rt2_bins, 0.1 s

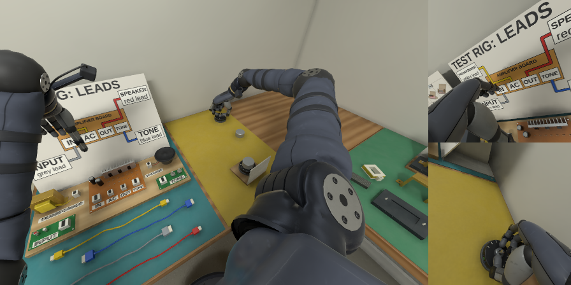R 505 -624 20, -1 0 -100, 90 43 0, 9, tips 19 30 106, 18 64 109, 6 44 71, -10 41 64, -21 40 58. L 604 -87 189, 0 0 -100, -100 0 0, 96, tips 15 12 123, 21 -106 124, 4 -106 125, -13 -107 122, -28 -104 102. Camera 102 -65 480, 45 -57 -68, -78 -62 0

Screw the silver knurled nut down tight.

0 128 128 128 128 128 128 236 125 129 128 131 127 128 128 128 128 128 128 128 128 128 128 128 128 128 128 128 128 0 128 128 128 128 128 128 128 128 128 128 128 128 128 128 128
